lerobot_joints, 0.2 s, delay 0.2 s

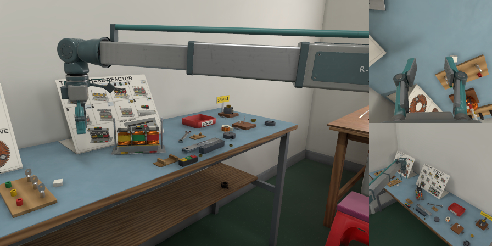R joints -29 92 228 229 -1 -92 -34, 850 448 149, 1 -1 -100, -89 45 -1, 50. Torso joints 655. Base. Camera 43 772 384, 70 -66 -26, -68 -73 1
{"j1.pos": -29.3, "j2.pos": 92.0, "j3.pos": 227.8, "j4.pos": 229.3, "j5.pos": -0.5, "j6.pos": -91.9, "j7.pos": -33.7, "grip.pos": 52, "t1.pos": 655.0, "forward.pos": 0.0, "left.pos": 0.0, "turn_left.pos": 0.0}

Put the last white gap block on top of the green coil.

{"j1.pos": -34.7, "j2.pos": 87.8, "j3.pos": 236.8, "j4.pos": 238.2, "j5.pos": -0.3, "j6.pos": -87.9, "j7.pos": -31.6, "grip.pos": 52, "t1.pos": 655.0, "forward.pos": -0.2, "left.pos": 0.0, "turn_left.pos": 0.0}
